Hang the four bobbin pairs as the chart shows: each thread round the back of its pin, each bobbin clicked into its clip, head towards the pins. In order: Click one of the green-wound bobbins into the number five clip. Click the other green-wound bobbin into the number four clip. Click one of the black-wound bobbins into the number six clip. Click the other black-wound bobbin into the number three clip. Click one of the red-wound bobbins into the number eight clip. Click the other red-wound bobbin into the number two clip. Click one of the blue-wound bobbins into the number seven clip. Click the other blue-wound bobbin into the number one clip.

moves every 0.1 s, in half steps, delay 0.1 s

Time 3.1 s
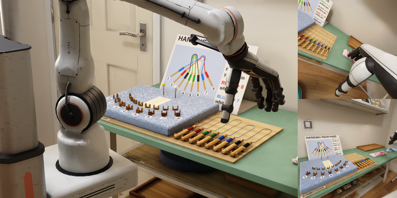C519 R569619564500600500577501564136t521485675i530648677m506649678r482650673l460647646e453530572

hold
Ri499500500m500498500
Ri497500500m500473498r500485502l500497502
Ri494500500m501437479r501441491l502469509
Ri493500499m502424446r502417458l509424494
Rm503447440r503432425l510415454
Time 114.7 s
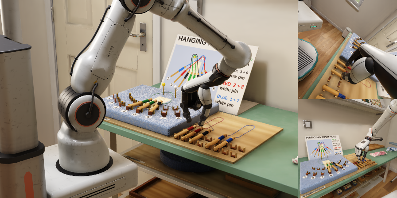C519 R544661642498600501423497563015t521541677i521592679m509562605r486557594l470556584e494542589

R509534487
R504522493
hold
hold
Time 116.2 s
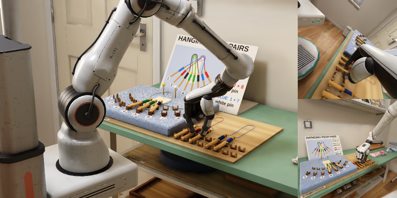C519 R545667640499600501423498564007t522546677i522586679m509562605r486557594l470556584e496543590

R497506495t500502500i500499500
R500508494
R500508497i500501500
R498508499
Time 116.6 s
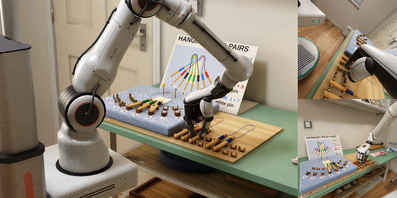C519 R545669640499600501423498564004t522548677i522585679m509562605r486557594l470556584e497544590

R498508499
R498508499
R498506499
R498504499
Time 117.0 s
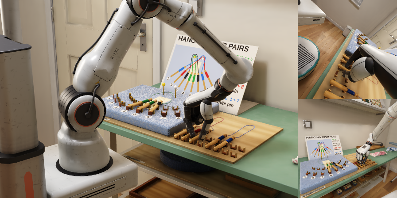C519 R545671640498600501423498564005t522548677i522585678m509562605r486557594l470556584e498544590

R498504499
R498504499
R498502499
R497502500
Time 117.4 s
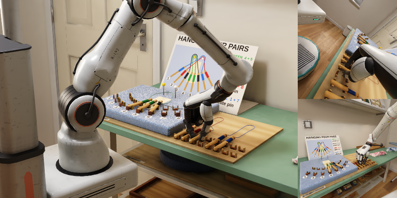C519 R545672640499600501423498564005t522548677i522585678m509562605r486557594l470556584e498545591

hold
R498502499
hold
hold
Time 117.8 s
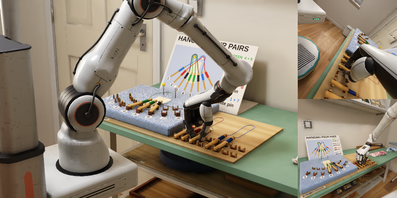C519 R545672640499600501423498564004t522548677i522584678m509562605r486557594l470556585e499545591

hold
R499496502t500506499i501495500
R499494502
Rt500505500i500501500
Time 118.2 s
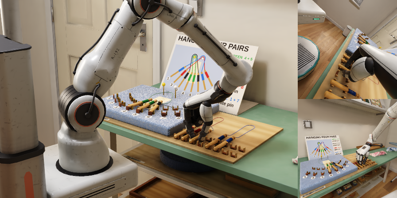C519 R545672640499600501423498564000t522551677i523583679m509562605r486557594l470556584e498545591

R498496499t500503499i500496498
Rt501508497i501490496m500500496r500501497l500500497
Rt501513495i502484495r500500496l501500496
Rt501514495m500500495r500500496l501501496
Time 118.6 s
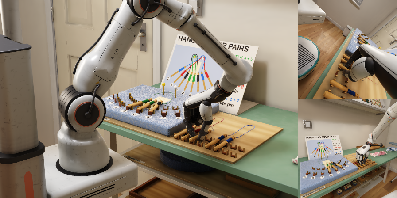C519 R545671640499600501423498564000t522551676i523581678m509562602r486557591l470556582e498544591

Rm500500495r500500496l501501496
Rr500500496
Rm500500496r500501496l500501497
Rm500500496r500501496l500501497
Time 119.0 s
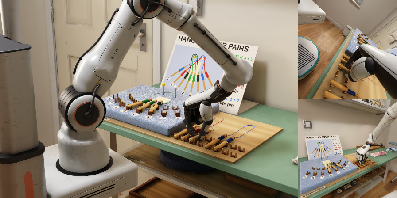C519 R545671640499600501423498564000t521552676i523581678m509563597r486557586l470557578e498544591

hold
Rm500500496r500501496l500501497
hold
Rm500500496r499501497l500501497
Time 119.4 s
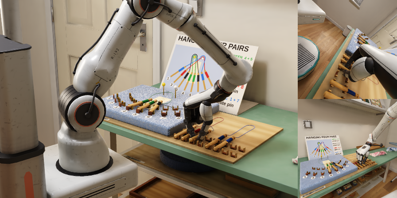C519 R545671640499600501423498564000t521552676i523581678m509563592r486559581l469559574e498545591

hold
Rm500501497r499502498l500501499
R498496499
R498494499
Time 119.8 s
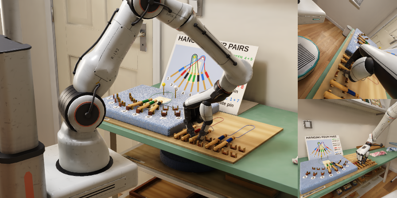C519 R545671640499600501423498564000t521552676i523581678m509564589r485560579l469560572e498544591

R498492499
R501490498
R500486500
R498482499
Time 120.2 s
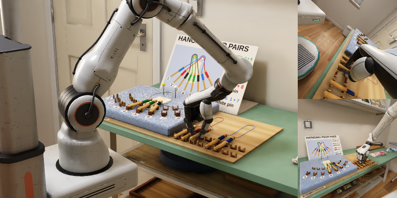C519 R545669640499600501423498564000t521552676i523581678m510564589r485560579l469560572e497544590

R497478497
R498474499
R499470502
R496466505
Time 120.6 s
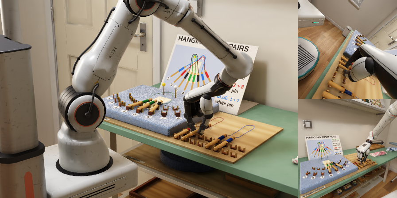C519 R545663641499600501423498564000t521552676i523581678m510564589r485560579l469560572e495542589

R492454509498500499500
R492438512
R491430516498500499500
R493432520
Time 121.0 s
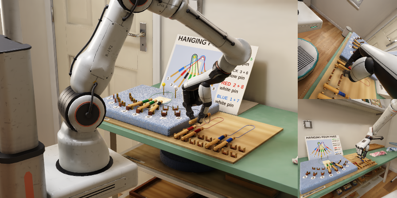C519 R543652643500600500423500564000t521552676i523581678m510564589r485560579l469560572e489539588

R492434525
R491434529500500500500
R491434535
R493438536500502500500
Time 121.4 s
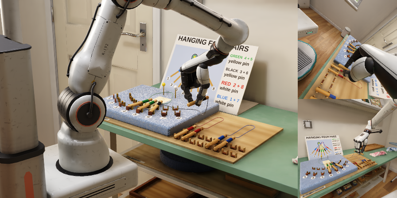C519 R542638650501600500423501564000t521552676i523581678m510564589r485560579l469560572e484537588

R490442539
R489444543
R488446545
R489448543502502501500
